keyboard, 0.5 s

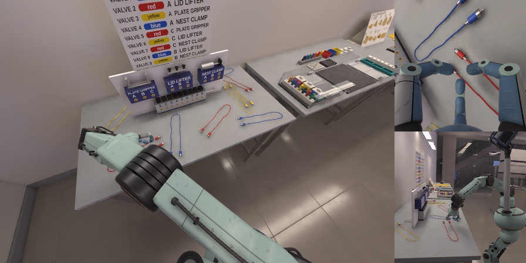R -245 607 321, 51 79 35, -65 62 -44, 24, tips 0 -20 132, 17 10 133, -17 10 133. Base. Head 19 57. Camera 673, 0 84 55, 100 0 0

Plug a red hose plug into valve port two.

> d27 f43 w16 e1
